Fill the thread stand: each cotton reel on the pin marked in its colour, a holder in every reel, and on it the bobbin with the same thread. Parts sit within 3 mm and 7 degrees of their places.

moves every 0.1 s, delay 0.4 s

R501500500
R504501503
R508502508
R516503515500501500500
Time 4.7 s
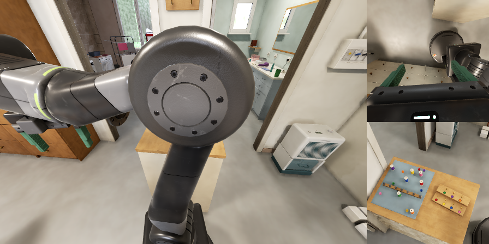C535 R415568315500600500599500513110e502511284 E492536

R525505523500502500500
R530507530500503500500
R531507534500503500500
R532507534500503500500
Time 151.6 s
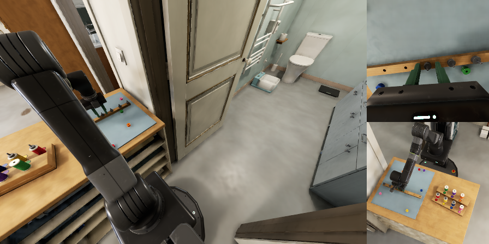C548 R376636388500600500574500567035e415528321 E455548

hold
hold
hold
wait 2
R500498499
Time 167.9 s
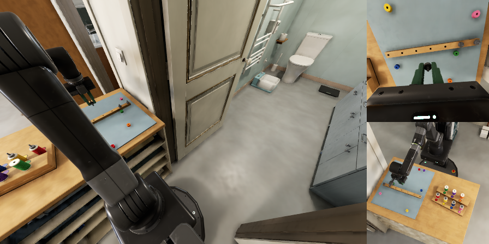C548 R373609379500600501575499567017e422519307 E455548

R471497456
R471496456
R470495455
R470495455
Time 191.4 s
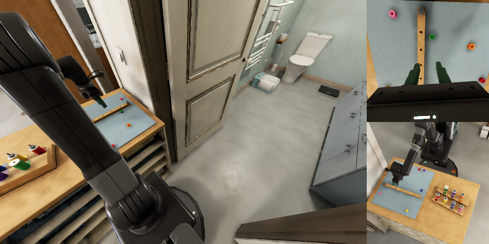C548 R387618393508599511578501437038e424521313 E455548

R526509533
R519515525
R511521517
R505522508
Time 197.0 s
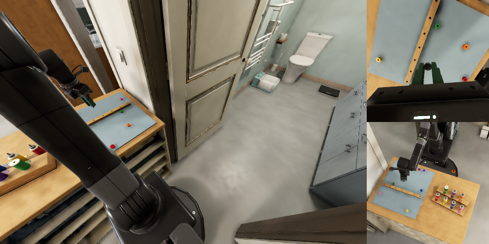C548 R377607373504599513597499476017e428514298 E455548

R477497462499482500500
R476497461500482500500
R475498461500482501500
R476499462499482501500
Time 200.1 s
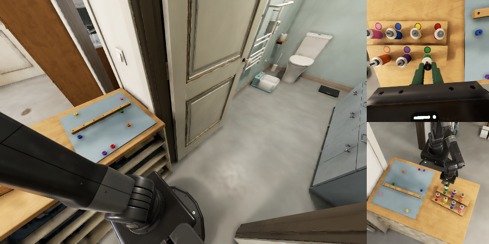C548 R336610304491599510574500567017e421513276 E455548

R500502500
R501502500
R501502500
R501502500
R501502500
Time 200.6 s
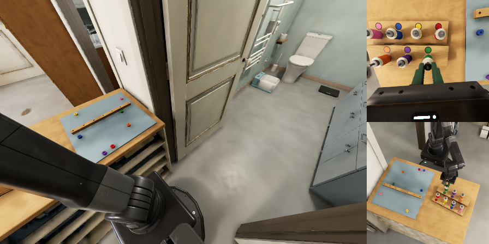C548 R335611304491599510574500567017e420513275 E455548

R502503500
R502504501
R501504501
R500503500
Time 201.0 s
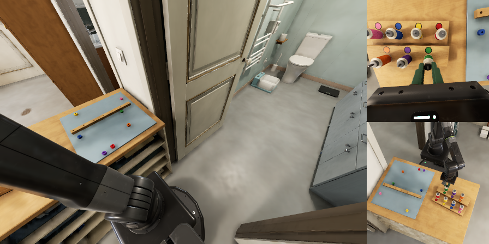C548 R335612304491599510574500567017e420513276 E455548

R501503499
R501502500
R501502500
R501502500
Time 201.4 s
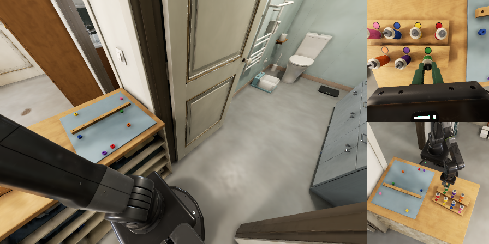C548 R335614304491599510574500567017e419514276 E455548

R501501500
hold
hold
R501499500500500500518
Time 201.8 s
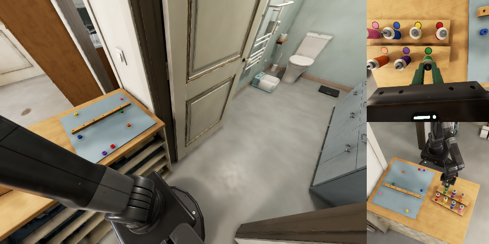C548 R335616304491599510574500567017e418514276 E455548

hold
hold
hold
hold
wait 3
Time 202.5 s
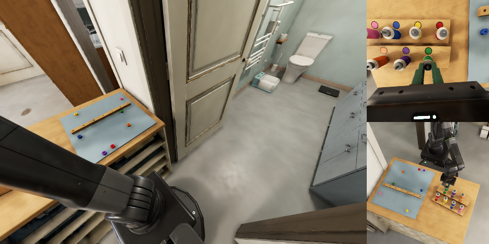C548 R335616304491599510574500567024e418514276 E455548

R501493500
R501485502
R503478507
R507477514
R513487527
R519499539499500499500
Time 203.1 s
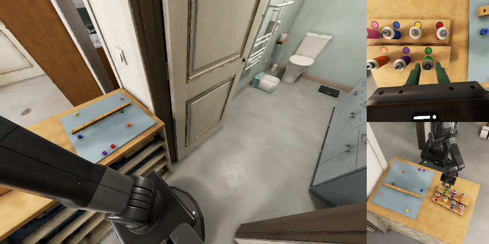C548 R335613304491599510574500567035e419513276 E455548

R523508544498500498500
R525512543498500498500
R524517541497500498500
R523520541497501497500
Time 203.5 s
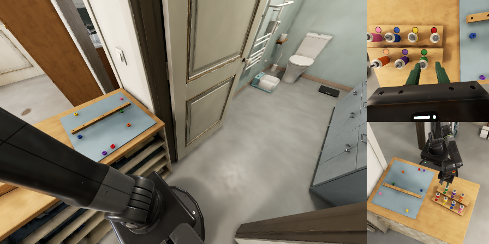C548 R338607313491599509574500567035e423512279 E455548

R522520541498501497500
R522519539498500497500
R520520533498500498500
R517522526498500498500
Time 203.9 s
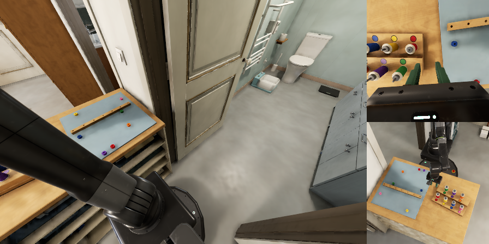C548 R348613331494600505574501567035e422513287 E455548

R512525516
R507526508500500499500
R503523502500500499500
R501519499
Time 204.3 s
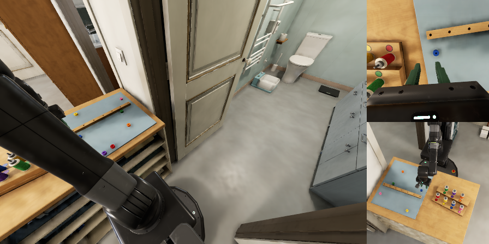C548 R357622347498600501575501567035e418517295 E455548

R500514499
R500509500
hold
hold
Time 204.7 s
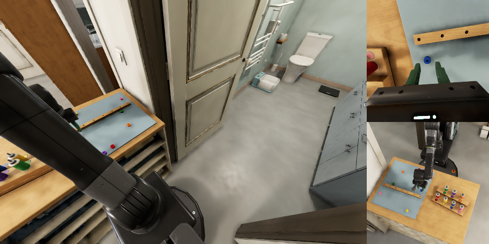C548 R360633350500600500575500567035e413520299 E455548

R501499499
hold
hold
hold
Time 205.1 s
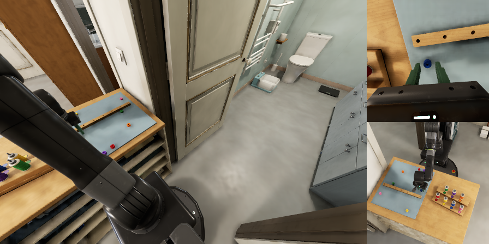C548 R359637350500600500574500567035e412521300 E455548

R501503500
R500506500
R500507500
R500506499
R501505499
R501504499
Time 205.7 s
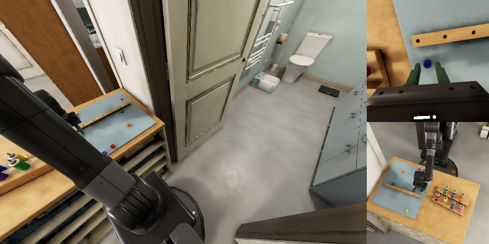C548 R359638350500600500575500567035e411521300 E455548

hold
hold
R501500500500500500465
hold
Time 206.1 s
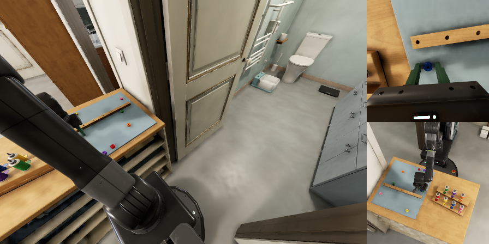C548 R359641350500600500574500567035e410522301 E455548

hold
hold
R501499499
hold
hold
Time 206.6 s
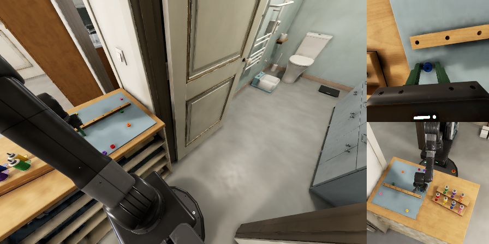C548 R359641350500600500574500567020e410522301 E455548

hold
R501492500
R501484500
R501476500
R499469499
R496461496
R491457491
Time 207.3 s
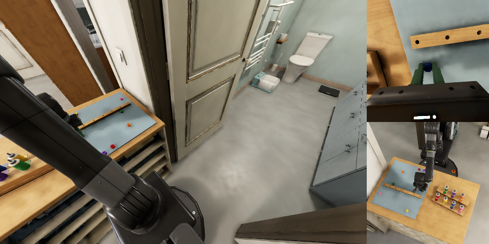C548 R359639350500600500574500567019e411521300 E455548

R481459484
R471466477
R464478471
R461489468
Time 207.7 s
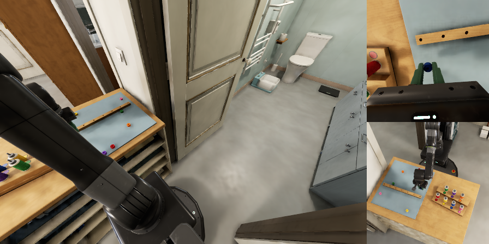C548 R357622348500600500575500567019e417517295 E455548

R461495466
R461497465
R462497465
R463498465
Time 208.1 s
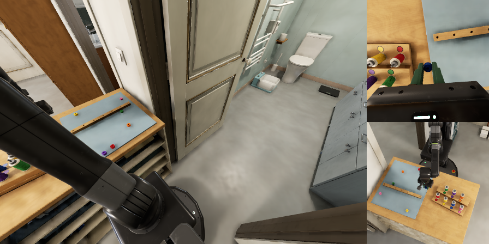C548 R344612339500600500575499567019e413517290 E455548

R464498467
R464499470
R467500472
R471500474
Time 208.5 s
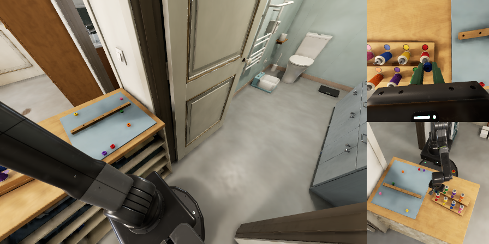C548 R327611324500600500575499567019e404522286 E455548

R475500478
R480502482
R487507486
R493510492
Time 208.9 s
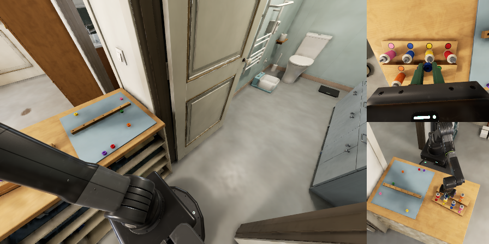C548 R310611310500600500575499567019e395527281 E455548

R498511496
R500508498
hold
R501500500
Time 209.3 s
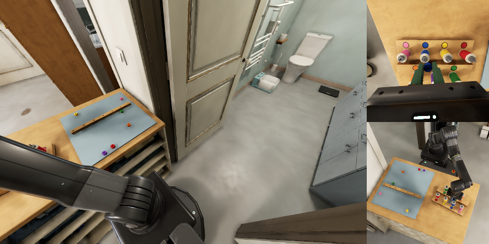C548 R304613304500600500575500567019e389531279 E455548

hold
hold
R500501501
R499502502
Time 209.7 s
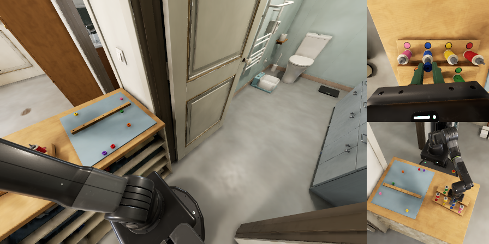C548 R303617303500600500574500567019e389532279 E455548

R499502502
R501501501
R501501500
R501501500
R501501500
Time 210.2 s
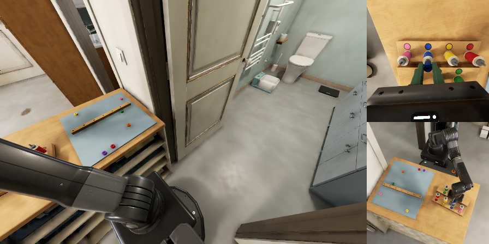C548 R302617304500600500575500567019e388533279 E455548

R502501500
R502502500
R502503500
R501503500
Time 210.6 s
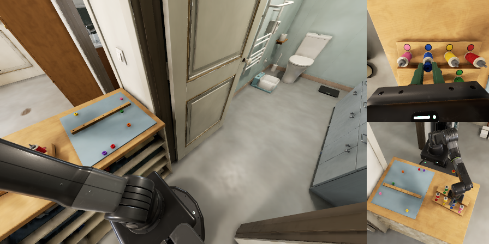C548 R302618304500600500575500567019e388533279 E455548

R501502500
R501502500
R502502500
R501502500
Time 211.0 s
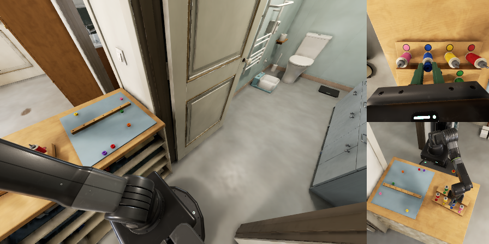C548 R302620304500600500575500567019e387533279 E455548

R501502500
hold
R501500500
hold
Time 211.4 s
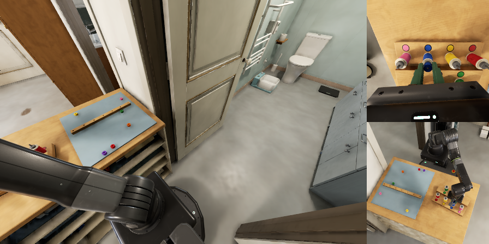C548 R302621304500600500574500567019e387534279 E455548

hold
R501500500500500500516
hold
hold
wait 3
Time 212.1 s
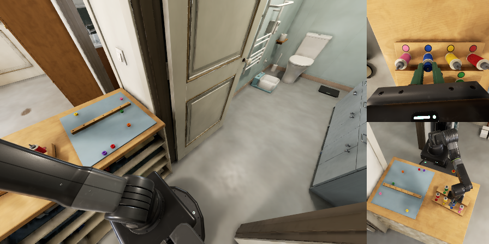C548 R302622304500600500574500567019e386534279 E455548

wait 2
R501493500
R501485500
R502476501
R505471502
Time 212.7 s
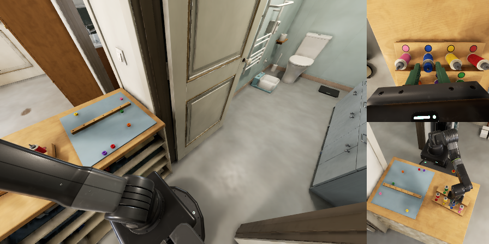C548 R302622304500600500574500567035e387534279 E455548

R516472506
R530477509
R540486512
R545494513
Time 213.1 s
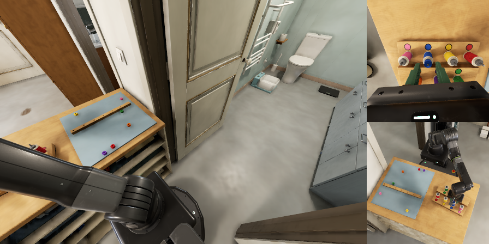C548 R303613304500600500575500567035e389532279 E455548

R547499513
R548499513
R549499512
R550500511500500500500
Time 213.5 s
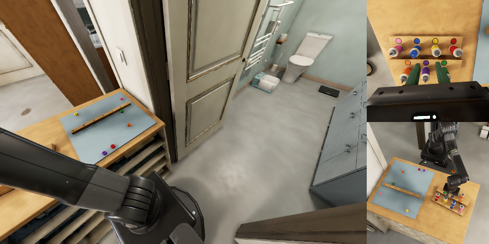C548 R318607309500600500575500567035e402522280 E455548

R550501511
R550503513
R550505515
R549506516
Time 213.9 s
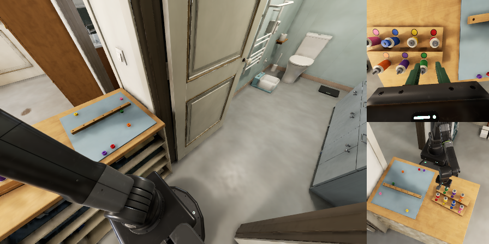C548 R341607315499600500574500567035e418514281 E455548

R547509514
R545511512
R546512512
R547512513
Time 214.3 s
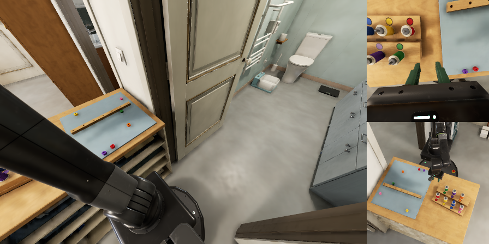C548 R359609320499600500574501567035e432509280 E455548

R547512514
R546511514
R546511515
R545511514
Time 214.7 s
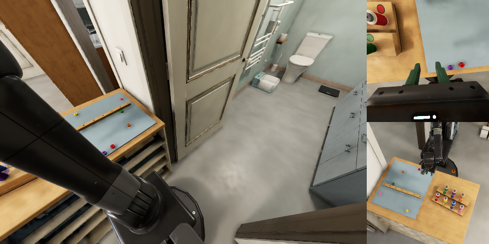C548 R379615326499600500575501567035e443507279 E455548

R539513512
R532516510
R522522507
R513526504
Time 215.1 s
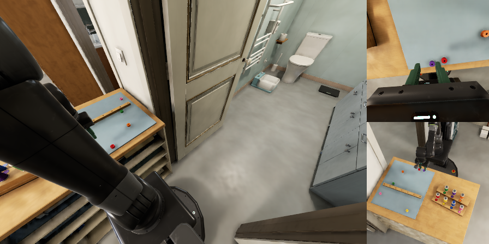C548 R399620332499600500574501567035e450506278 E455548

R506525502
R502521500
R501515499
R500510499
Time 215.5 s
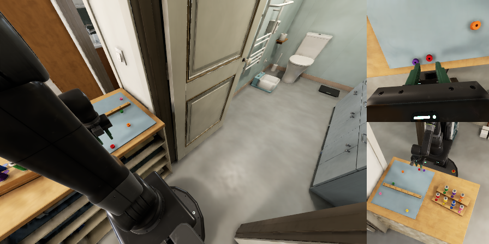C548 R409629335499600500575501567035e448507281 E455548

R500505500
hold
hold
hold
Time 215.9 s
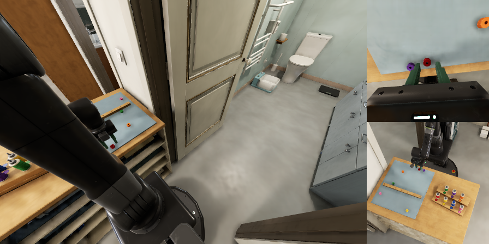C548 R410636335500600500574500567035e444508285 E455548

hold
hold
R499500499
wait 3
R500503500
